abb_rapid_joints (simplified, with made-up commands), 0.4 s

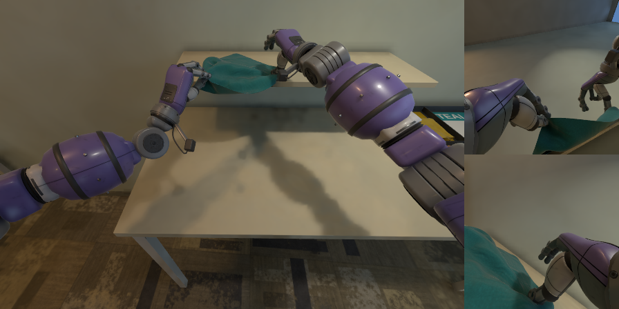R joints 92 28 -49 72 25 -27 32, 787 -119 1081, 70 21 -68, 65 19 73, 60, tips 15 10 124, 23 84 125, 6 85 125, -10 40 66. L joints 85 43 -74 95 -80 -39 141, 666 73 1080, 88 -44 -17, -15 8 -99, 0, tips 14 -42 124, 25 -49 125, 6 -48 125, -10 -43 55. Torso joints 412. Base. Head 0 46. Camera 173 0 1294, 70 0 -72, 0 -100 0
T_ROB_R: MoveAbsJ [91.6,27.7,-49.0,72.2,25.0,-27.4,31.8], v10, fine, tool0;
T_ROB_R: g_MoveTo 59.9;
T_ROB_R: Set_thumb [15.1,9.6,124.1];
T_ROB_R: Set_index [23.5,84.4,125.3];
T_ROB_R: Set_middle [6.2,84.5,125.2];
T_ROB_R: Set_ring [-9.9,40.1,66.2];
T_ROB_L: MoveAbsJ [84.6,42.7,-73.8,95.2,-80.4,-39.3,141.1], v10, fine, tool0;
T_ROB_L: g_MoveTo 0.0;
T_ROB_L: Set_thumb [14.5,-42.0,124.5];
T_ROB_L: Set_index [25.1,-49.0,125.3];
T_ROB_L: Set_middle [6.0,-47.8,125.3];
T_ROB_L: Set_ring [-10.0,-43.1,55.4];
Set_torso [412.4];
Set_base [0.0,0.0,0.0];
Set_head [0.1,45.8];

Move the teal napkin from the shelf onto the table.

T_ROB_R: MoveAbsJ [88.3,32.6,-47.3,80.1,25.1,-29.7,33.0], v80, fine, tool0;
T_ROB_R: g_MoveTo 66.0;
T_ROB_R: Set_thumb [14.1,3.6,124.1];
T_ROB_R: Set_index [23.4,84.6,125.3];
T_ROB_R: Set_middle [6.2,84.7,125.2];
T_ROB_R: Set_ring [-9.9,40.1,66.3];
T_ROB_L: MoveAbsJ [84.6,42.6,-73.8,95.2,-80.3,-39.3,141.0], v10, fine, tool0;
T_ROB_L: Set_thumb [16.6,-55.1,119.7];
T_ROB_L: Set_index [22.1,-42.7,122.9];
T_ROB_L: Set_middle [5.4,-42.2,122.2];
T_ROB_L: Set_ring [-10.0,-42.3,56.2];
